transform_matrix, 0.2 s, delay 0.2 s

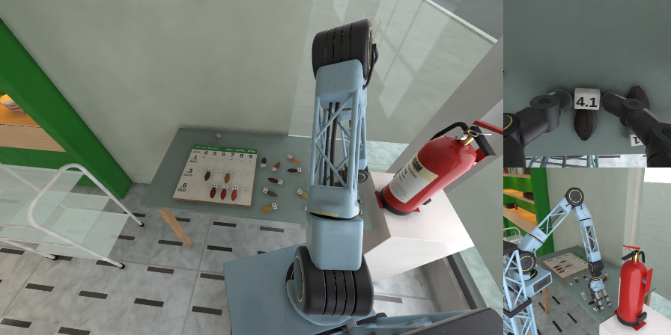R 392 -317 24, 0 0 -100, -41 -91 0, 31, tips 0 -29 175, 30 125 157, 0 26 178, -30 121 160. Camera 14 186 916, 61 -14 -78, -23 -97 0
matrix: 0.911 -0.413 0.000 0.392 -0.413 -0.911 -0.002 -0.317 0.001 0.002 -1.000 0.024; gripper: 0.031; thumb: 0.000 -0.029 0.175; index: 0.030 0.125 0.157; middle: 0.000 0.026 0.178; ring: -0.030 0.121 0.160

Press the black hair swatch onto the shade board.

matrix: 0.911 -0.413 0.001 0.392 -0.413 -0.911 -0.002 -0.317 0.002 0.001 -1.000 0.025; gripper: 0.010; thumb: 0.000 -0.024 0.176; index: 0.030 0.124 0.157; middle: 0.000 0.019 0.178; ring: -0.030 0.125 0.157
